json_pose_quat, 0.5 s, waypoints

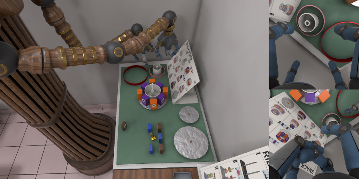R 739 252 320, -1 0 -100, -6 100 0, 0, tips 0 20 148, 37 0 179, 0 -25 106, -37 0 179. L 607 383 192, 22 7 -97, -8 -99 -9, 136, tips 0 78 178, 78 0 179, 0 -78 179, -78 0 179. Base. Camera 602 -698 1195, -8 60 -79, 100 1 -9
{"right": {"position": [0.739, 0.252, 0.320], "rotation": [0.005, 0.028, -1.000, 0.001], "gripper": 0.000, "thumb": [0.000, 0.020, 0.148], "index": [0.037, 0.000, 0.179], "middle": [0.000, -0.025, 0.106], "ring": [-0.037, 0.000, 0.179]}, "left": {"position": [0.607, 0.383, 0.192], "rotation": [0.042, -0.992, 0.045, -0.108], "gripper": 0.136, "thumb": [0.000, 0.078, 0.178], "index": [0.078, 0.000, 0.179], "middle": [0.000, -0.078, 0.179], "ring": [-0.078, 0.000, 0.179]}, "base": [0.000, 0.000, 0.000]}

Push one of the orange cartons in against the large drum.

{"right": {"position": [0.744, 0.253, 0.321], "rotation": [0.001, 0.027, -1.000, 0.000], "thumb": [0.000, 0.028, 0.138], "middle": [0.000, -0.026, 0.112]}, "left": {"position": [0.522, 0.383, 0.226], "rotation": [0.114, -0.956, 0.166, -0.212], "gripper": 0.137}}
